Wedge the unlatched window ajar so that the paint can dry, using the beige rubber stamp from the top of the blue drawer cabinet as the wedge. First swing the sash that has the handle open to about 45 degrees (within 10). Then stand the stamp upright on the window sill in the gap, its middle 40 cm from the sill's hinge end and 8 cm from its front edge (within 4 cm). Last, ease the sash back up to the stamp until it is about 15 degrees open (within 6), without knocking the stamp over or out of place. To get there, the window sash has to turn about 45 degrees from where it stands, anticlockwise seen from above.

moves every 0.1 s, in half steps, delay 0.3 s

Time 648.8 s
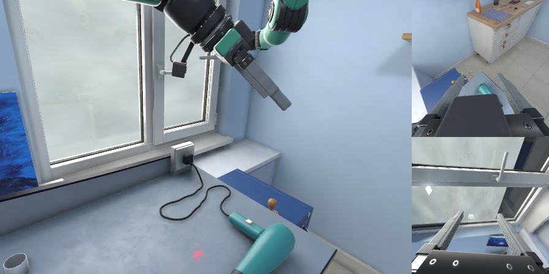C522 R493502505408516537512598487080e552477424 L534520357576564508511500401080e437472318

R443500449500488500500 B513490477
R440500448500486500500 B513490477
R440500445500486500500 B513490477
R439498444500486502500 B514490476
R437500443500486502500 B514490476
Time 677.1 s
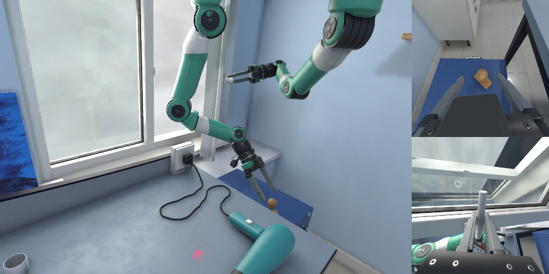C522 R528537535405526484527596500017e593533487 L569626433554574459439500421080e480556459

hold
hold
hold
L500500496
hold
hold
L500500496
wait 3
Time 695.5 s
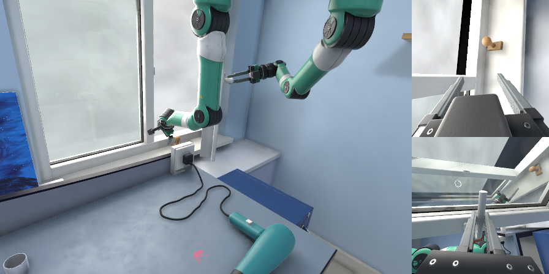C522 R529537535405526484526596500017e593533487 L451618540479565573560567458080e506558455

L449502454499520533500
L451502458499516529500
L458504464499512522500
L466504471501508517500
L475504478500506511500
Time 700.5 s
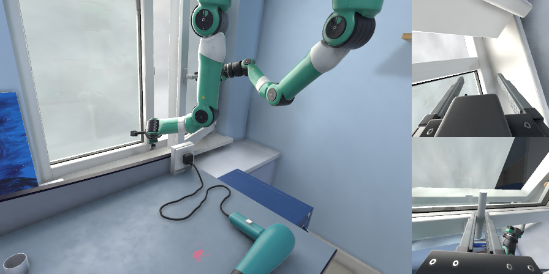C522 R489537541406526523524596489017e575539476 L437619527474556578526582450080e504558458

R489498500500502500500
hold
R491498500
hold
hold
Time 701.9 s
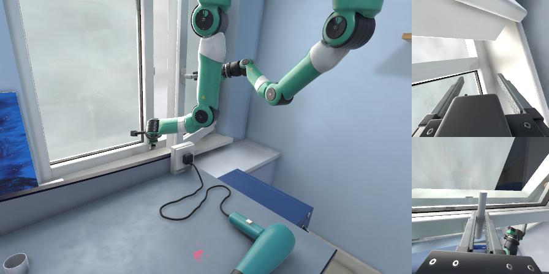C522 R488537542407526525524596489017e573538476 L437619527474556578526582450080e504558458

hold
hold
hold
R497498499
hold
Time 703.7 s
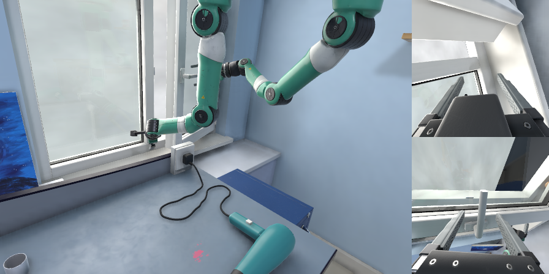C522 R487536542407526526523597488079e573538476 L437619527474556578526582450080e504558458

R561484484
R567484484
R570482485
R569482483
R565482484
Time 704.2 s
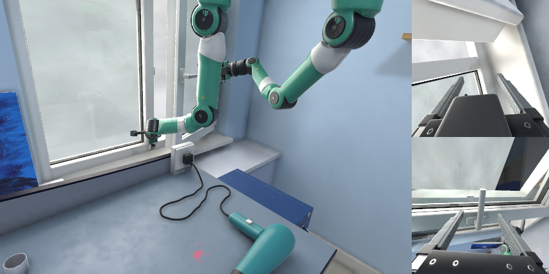C522 R495534540407526526523597488080e577542474 L437619527474556578526582450080e504558458

R557482486
R547484488
R535488489
R523492492
hold
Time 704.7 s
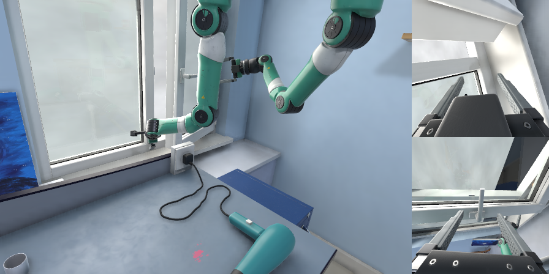C522 R508531537407526526523597488080e583545472 L437619527474556578526582450080e504558458

hold
hold
hold
hold
hold
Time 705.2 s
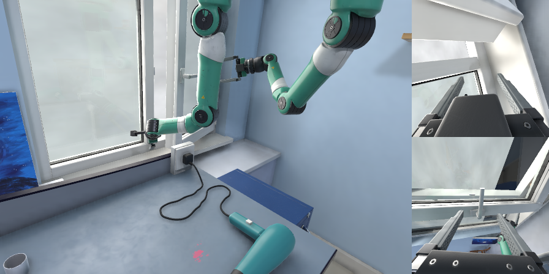C522 R512529535407526526523597488080e585546471 L437619527474556578526582450080e504558458

hold
hold
hold
hold
hold
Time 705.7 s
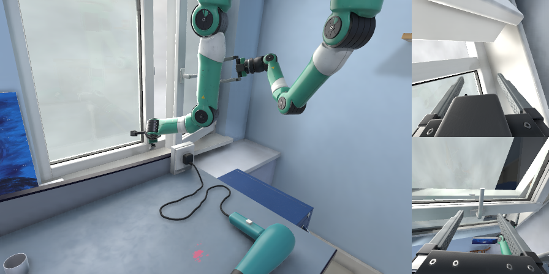C522 R512529536407526526523597488080e585546471 L437619527474556578526582450080e504558458

hold
hold
hold
hold
hold
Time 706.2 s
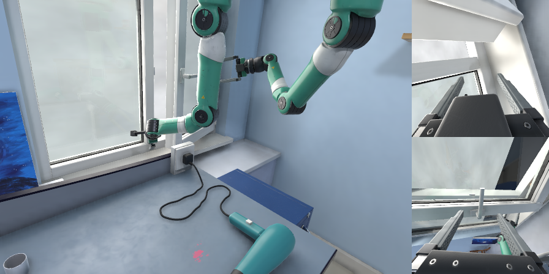C522 R512529536407526526523597488080e585546471 L437619527474556578526582450080e504558458

done
